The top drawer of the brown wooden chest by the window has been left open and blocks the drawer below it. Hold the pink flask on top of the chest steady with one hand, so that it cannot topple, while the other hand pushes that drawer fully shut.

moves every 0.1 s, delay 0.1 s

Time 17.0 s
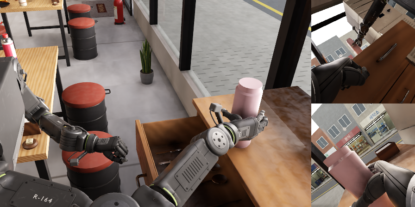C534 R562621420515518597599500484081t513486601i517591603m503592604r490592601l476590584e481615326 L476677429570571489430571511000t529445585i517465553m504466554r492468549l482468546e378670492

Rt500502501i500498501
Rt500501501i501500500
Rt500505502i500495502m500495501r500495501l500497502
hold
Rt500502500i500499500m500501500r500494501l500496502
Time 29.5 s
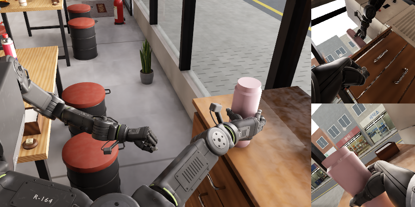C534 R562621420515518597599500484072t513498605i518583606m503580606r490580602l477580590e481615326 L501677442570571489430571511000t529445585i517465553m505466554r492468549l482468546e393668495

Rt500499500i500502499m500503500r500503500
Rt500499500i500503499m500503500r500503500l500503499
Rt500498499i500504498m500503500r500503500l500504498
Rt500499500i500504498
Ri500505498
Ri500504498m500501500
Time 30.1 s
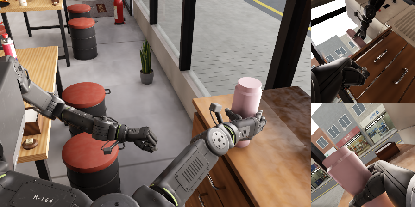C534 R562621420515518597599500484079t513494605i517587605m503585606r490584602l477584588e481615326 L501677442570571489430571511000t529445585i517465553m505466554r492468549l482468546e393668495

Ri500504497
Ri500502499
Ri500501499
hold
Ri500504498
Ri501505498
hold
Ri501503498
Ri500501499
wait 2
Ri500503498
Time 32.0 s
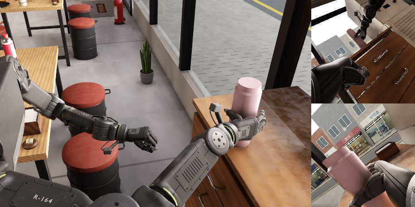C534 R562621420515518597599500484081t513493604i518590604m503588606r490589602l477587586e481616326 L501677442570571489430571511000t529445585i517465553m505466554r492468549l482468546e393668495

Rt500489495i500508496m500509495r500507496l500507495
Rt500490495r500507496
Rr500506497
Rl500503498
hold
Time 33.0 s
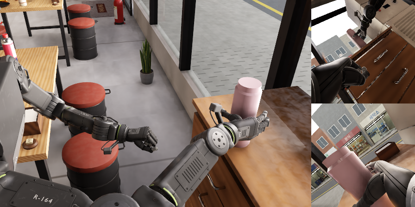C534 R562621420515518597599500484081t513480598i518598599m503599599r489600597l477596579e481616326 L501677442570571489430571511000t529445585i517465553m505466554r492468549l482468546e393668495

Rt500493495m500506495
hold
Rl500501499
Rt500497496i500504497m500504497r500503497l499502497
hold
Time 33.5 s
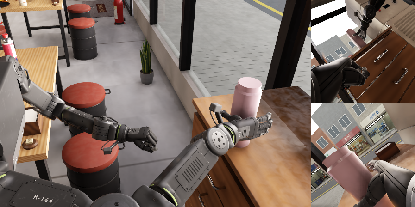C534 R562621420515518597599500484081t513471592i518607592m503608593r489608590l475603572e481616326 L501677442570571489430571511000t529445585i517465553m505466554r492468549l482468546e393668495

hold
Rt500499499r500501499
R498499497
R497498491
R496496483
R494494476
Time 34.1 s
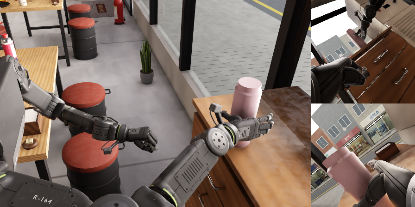C534 R562621418515518597599500484081t513469589i518610590m503611591r489611588l474603572e480615324 L501677442570571489430571511000t529445585i517465553m505466554r492468549l482468546e393668495

R492493471
R491493468
R489493466
R488492464
R487492464
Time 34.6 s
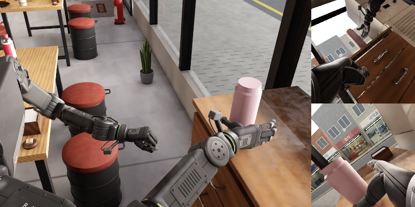C534 R559618406516518597599500484081t513469589i518610590m503611591r489611587l474604572e476612312 L501677442570571489430571511000t529445585i517465553m505466554r492468549l482468546e393668495

R485491464
R483491466
R482490468
R481490470
R481491472
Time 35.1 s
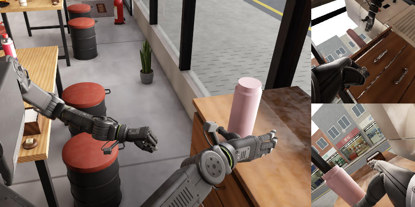C534 R553615392516518597599500484081t513469589i518610590m503611591r489611587l474604572e469608300 L501677442570571489430571511000t529445585i517465553m505466554r492468549l482468546e393668495

R482491475
R482491477
R483492480
R484493483
R486494488
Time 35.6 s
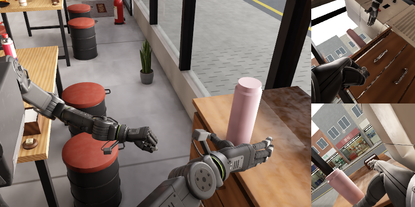C534 R546612382516518597599500484081t513469589i518610590m503611591r489611587l474604572e461605291 L501677442570571489430571511000t529445585i517465553m505466554r492468549l482468546e393668495

R490496493
hold
hold
hold
hold
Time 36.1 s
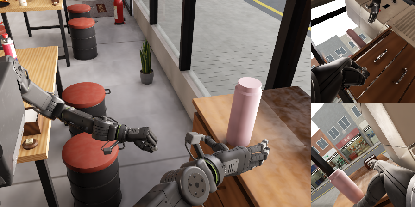C534 R543610380515518597599500484081t513469589i518610590m503611591r489611587l474604572e459604289 L501677442570571489430571511000t529445585i517465553m505466554r492468549l482468546e393668495

hold
hold
hold
hold
hold
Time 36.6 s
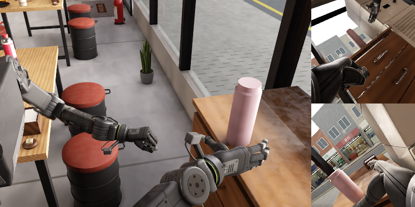C534 R543610380515518597599500484081t513469589i518610590m503611591r489611587l474604572e459604289 L501677442570571489430571511000t529445585i517465553m505466554r492468549l482468546e393668495

hold
hold
hold
hold
hold
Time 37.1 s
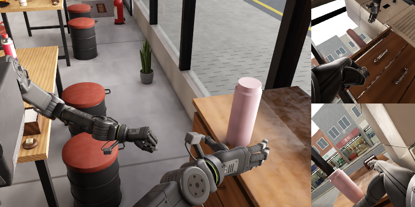C534 R543610380515518597599500484081t513469589i518610590m503611591r489611587l474604572e459604289 L501677442570571489430571511000t529445585i517465553m505466554r492468549l482468546e393668495

done
